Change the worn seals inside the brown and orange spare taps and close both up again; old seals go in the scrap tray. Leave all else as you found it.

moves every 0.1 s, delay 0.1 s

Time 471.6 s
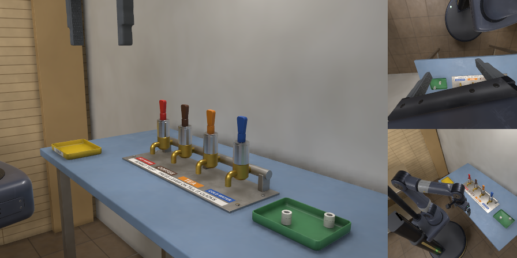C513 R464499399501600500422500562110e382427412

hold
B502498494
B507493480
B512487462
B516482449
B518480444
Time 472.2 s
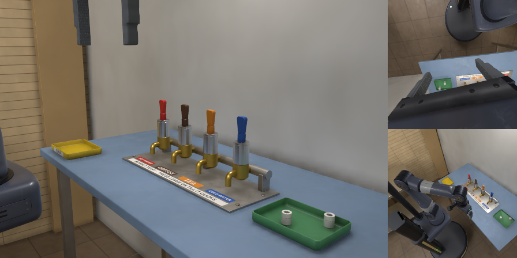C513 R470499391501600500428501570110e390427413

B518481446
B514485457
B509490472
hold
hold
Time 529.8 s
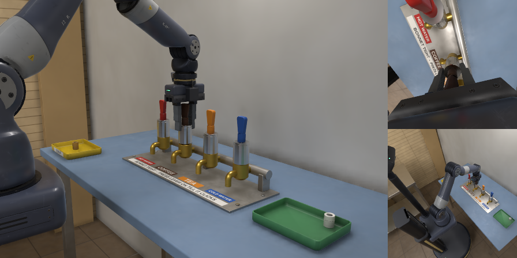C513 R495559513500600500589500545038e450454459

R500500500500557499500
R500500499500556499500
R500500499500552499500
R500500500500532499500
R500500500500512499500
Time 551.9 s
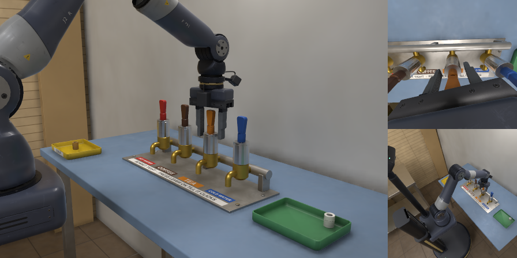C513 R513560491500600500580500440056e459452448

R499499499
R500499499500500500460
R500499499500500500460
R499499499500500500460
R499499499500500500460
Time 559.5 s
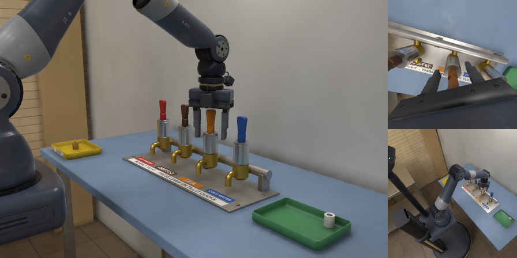C513 R513560491500600500587500450054e459452448

R499499499500503500460
R499499499500500500460
hold
R499499499500498500500
R499499499500480501500
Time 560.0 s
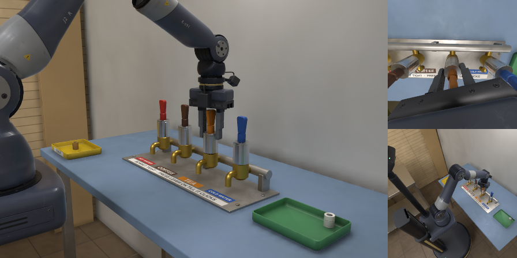C513 R513560491500600500584500445038e458452448

R499499499500457501500
R499499499500445501500
R499499499500442501500
R499499499500443501500
R500499499500441501500
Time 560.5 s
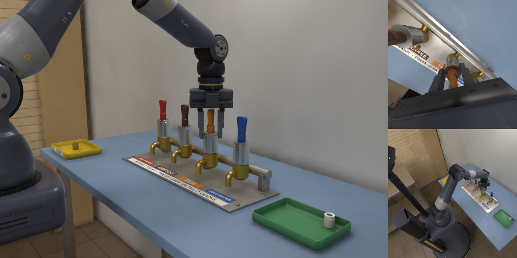C513 R513560491501600500596499528038e458452448

R500499499500441501500
R500498499500442502500
R500498500499443502500
R500498500499442501500
R500498500500441500500
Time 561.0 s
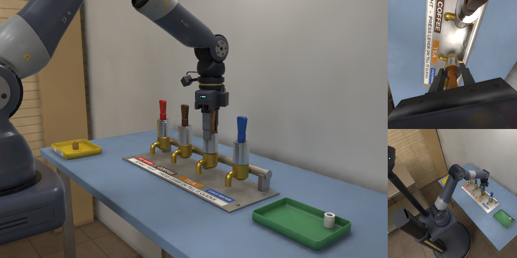C513 R512560491500600500518500598038e458452448

R500498500500442500500
R500498500500443501500
R500498500500442501500
R500498501500442500500
R500498501500442500500
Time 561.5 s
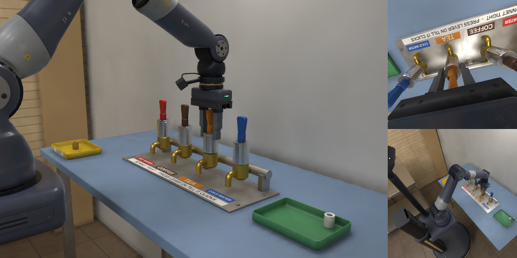C513 R513560490500600500419500559038e458452448

R500498501500442501500
R500498501500442501500
R500497501501441501500
R499497501501442501500
R499497501501442501500
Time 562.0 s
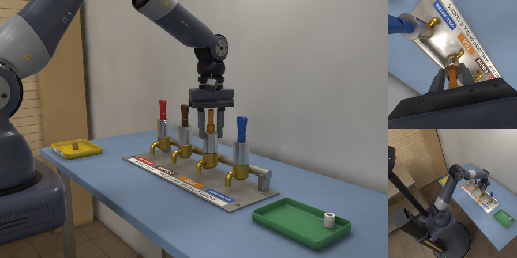C513 R513560490501600500411500454038e458452448

R499497501500443502500
R499497501500442502500
R499497501500442501500
R499497500500442501500
R499497500500444501500
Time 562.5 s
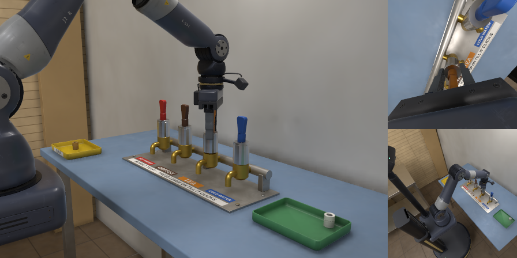C513 R513560491501600500501500400038e458452448

R499497500500462501500
R499497500500485501500
hold
hold
R499499499500500500500
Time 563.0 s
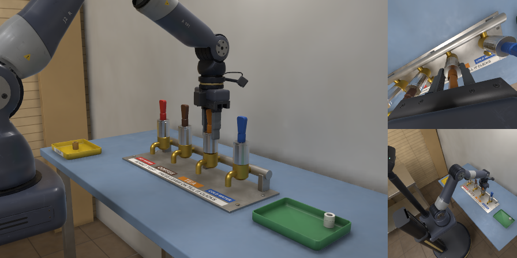C513 R513560491500600500545500411038e458452448

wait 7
R499499499500500500514
R499499499500500500509
hold
hold
hold
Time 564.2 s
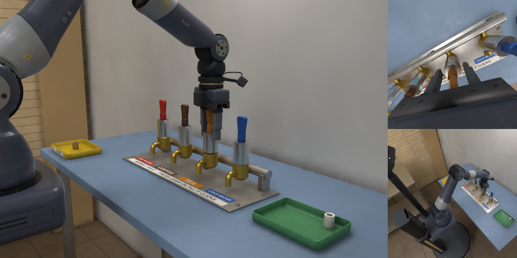C513 R513559491500600500545500411052e458452448

hold
R500499499500503500515
R500499500500523500500
R499498500500545500500
R499498499500555499500
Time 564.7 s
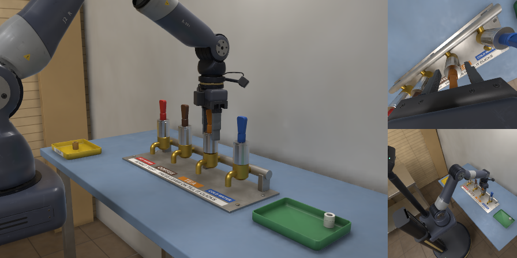C513 R513559491500600500501500400062e458452448

R499498499500558499500
R499499499500558499500
R500500499500557500500
R500500499500558500500
R500499499500558500500
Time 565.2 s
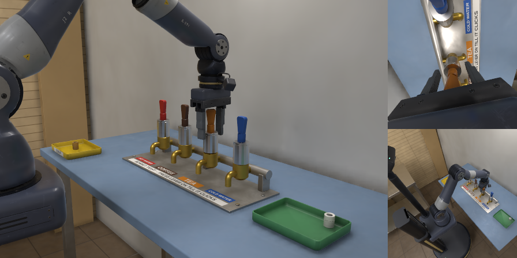C513 R513559491500600500417500445062e458452448

R499499500500558499500
R499499499500558499500
R499500499500557500500
R500500499500558500500
R500500499500559500500
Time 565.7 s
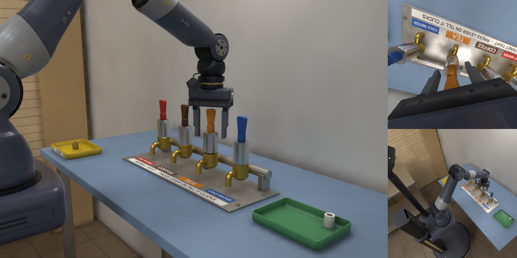C513 R513559491500600500414500550062e458452448

R499499499500557500500
R499499499500557499500
R500499499499557499500
R500499499500558500500
R500500499500558500500
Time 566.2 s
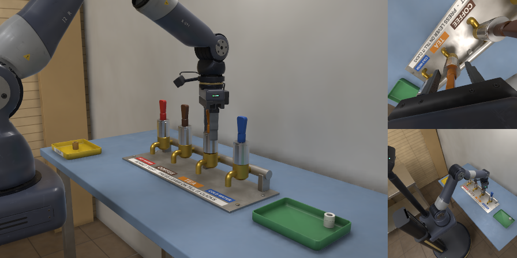C513 R513559491500600500506500600062e458452448

R499500499500558499500
R499499500500557499500
R499499499500557499500
R500500499500557500500
R500499499500559500500
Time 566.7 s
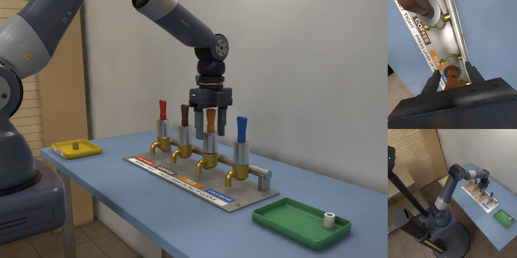C513 R513560491500600500592500540062e458452448

R500499499500559499500
R499499499500557499500
R499500499500554499460
R500500499500536500460
R500499499500514500460
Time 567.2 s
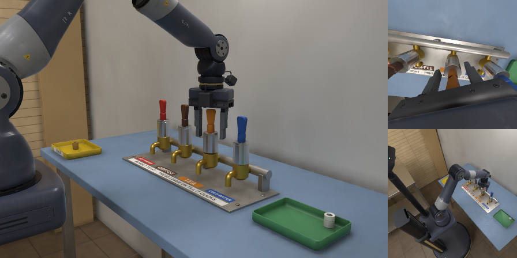C513 R513560491500600500585500447050e459452448

R499499499500502500460
R499499500500499500460
hold
R499499499500497500500
R499499499500478500500
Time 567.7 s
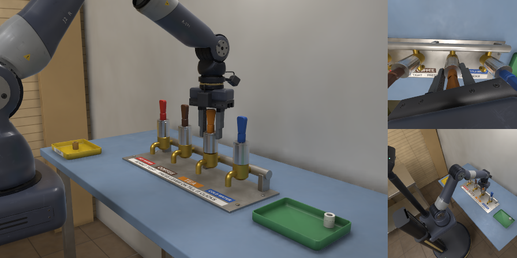C513 R513560491500600500584500446038e459452448

R499499499500455500500
R499499499500444500500
R499499499500443501500
R500499499500442501500
R500499499500442501500
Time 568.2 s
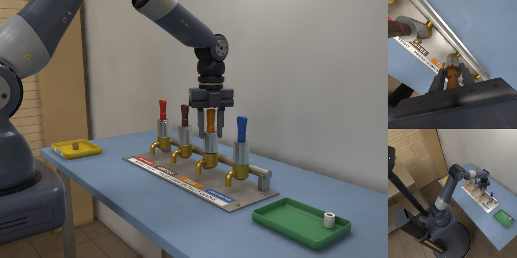C513 R513560491501600500591500541038e458452448

R500498499500442501500
R500498500500443501500
R500498500500442502500
R500498500500442502500
R500498500500442501500
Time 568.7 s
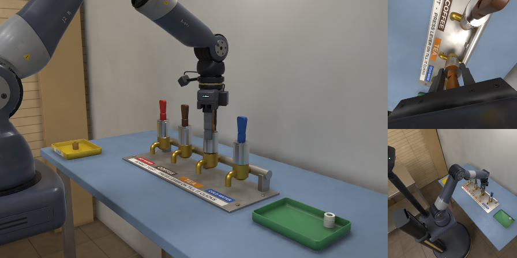C513 R512559491500600500503500600038e458452448

R500498500500442500500
R500498500500442500500
R500498500500442501500
R500498501500442501500
R500498501500442500500
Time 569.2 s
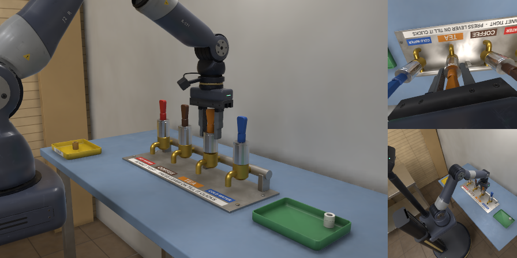C513 R513559490500600500413500549038e458452448

R500498501501441500500
R500497501501442501500
R500497501501442501500
R499497501501441501500
R499497501500442501500
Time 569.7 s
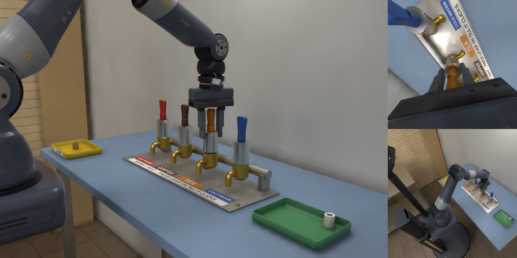C513 R513559490501600500418501442038e458452448

R499497501500443501500
R499497501500443502500
R499497501500441502500
R499497500500442501500
R499497500500445501500
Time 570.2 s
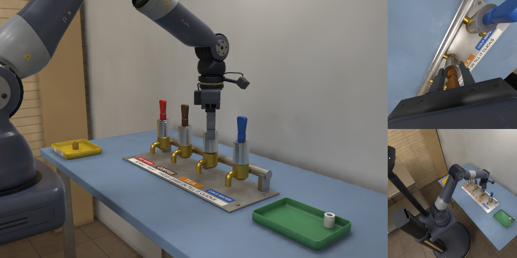C513 R513559491500600500514500401038e458452448

R499497500500464501500
hold
R499497500500498500500
hold
R499499499
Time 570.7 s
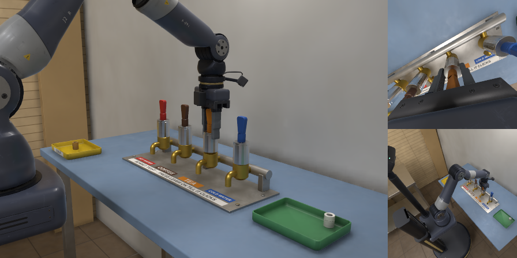C513 R513559491500600500545500411038e458452448

hold
hold
hold
R499499499500500500500
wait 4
R499499499500500500514
R499499499500500500509
hold
hold
R500499499500513500515
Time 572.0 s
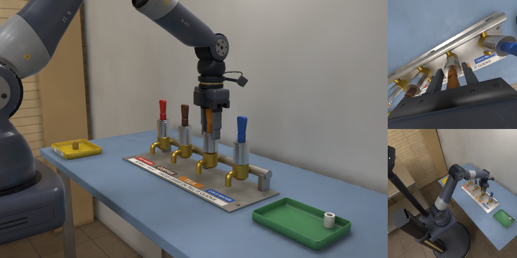C513 R513559491500600500545500411047e458452448

R500498500500535500500
R499498500500550500500
R499499499500554499500
R499499499500554499500
R500499499500555500500
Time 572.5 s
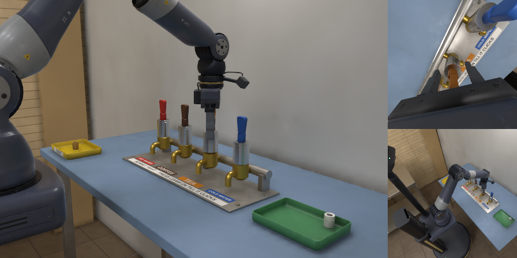C513 R513559491500600500470500405062e458452448

R500500499500555500500
R500500499500554500500
R499500499500555500500
R499500499499554499500
R499500499499542499500
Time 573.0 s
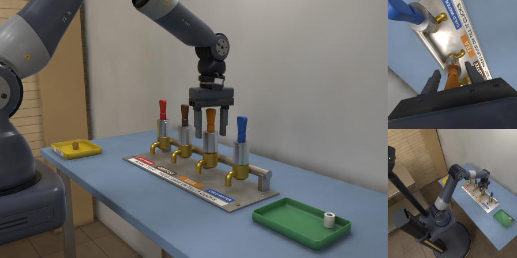C513 R513559491500600500402500478062e458452448

R500499500500520500500
R500499499
hold
R499499499500500500460
R499499499500500500460
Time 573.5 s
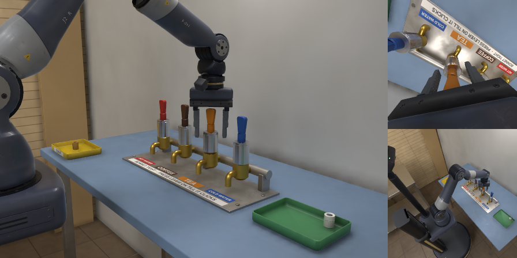C513 R513559491500600500400500506062e458452448

R500499499500499500460
R500499499500499500460
R500500499500500500460
R499500499501500500490
R499499499501488500490
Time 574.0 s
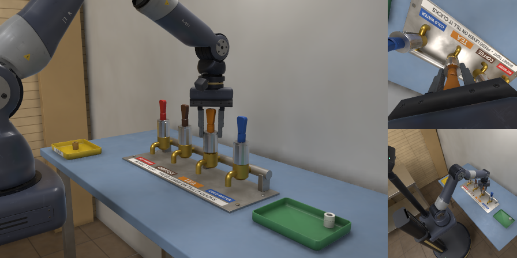C513 R513559491500600500400500506038e458452448

R499499499500466500490
R500499499500450500500
R500499499500445500500
R500498499500446501500
R500498500500446501500
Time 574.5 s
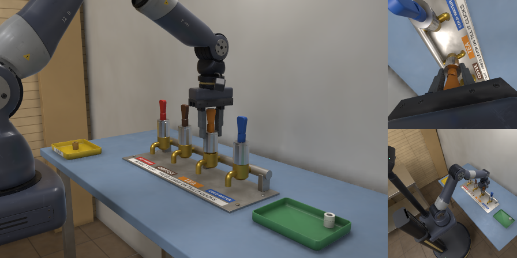C513 R513559491500600500424500435038e458452448

R500498500500446501500
R500498500500445501500
R500497500500445501500
R500497500500445501500
R500498500500458500500
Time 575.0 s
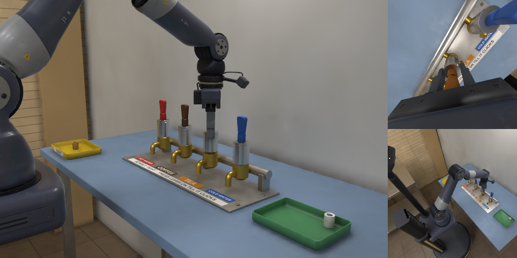C513 R513559491500600499528499404038e458452448

R500499500501480500500
hold
hold
R500488500
R499478499
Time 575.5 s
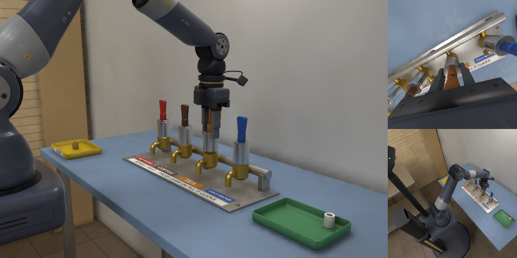C513 R513558491500600499545500411038e458451447

R495476496500502500500
R490481491500505500500
R480492483500508500500
R469503475500512500500
R460514469500518500500
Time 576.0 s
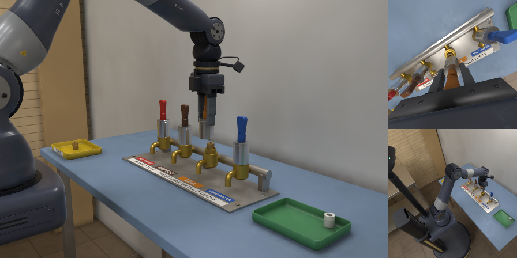C513 R506550486500600500536500407038e450443441

R457524466500522500500
R459533467500523500500
R464538471500522500500
R474539479499517500500
R484536488499512500500
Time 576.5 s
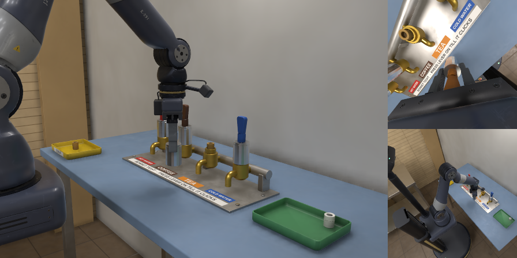C513 R485567469500600500497500400038e447441439

R493528494500506500500
R498520497500502500515
R500510499500500500514
hold
hold
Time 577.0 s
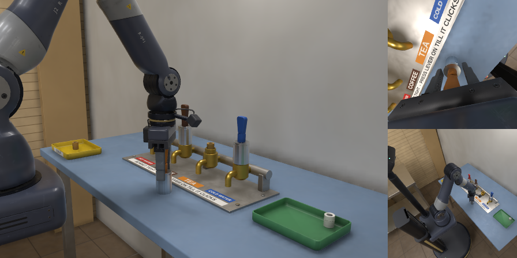C513 R483579467500600500489500401052e452445443

hold
hold
R500487499
R500474500
R500462500
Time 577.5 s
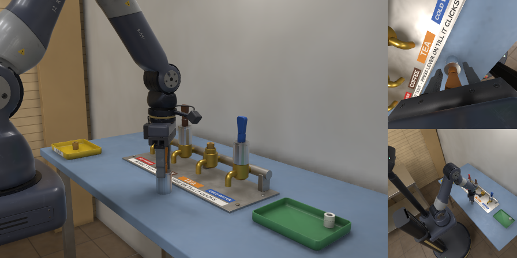C513 R483573467500600500489500401052e449442440

R500457500
R502459500
R505468503500500500482
R514477511
R525485519
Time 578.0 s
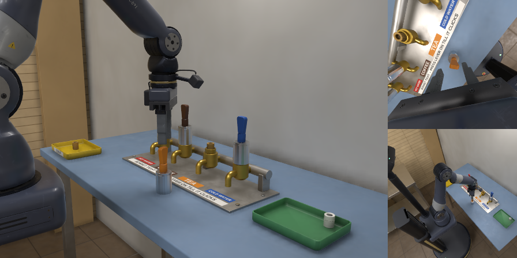C513 R486554470501600500489500401039e439435433

R536493527
R543500533
R545509535
R540516531
R529521523
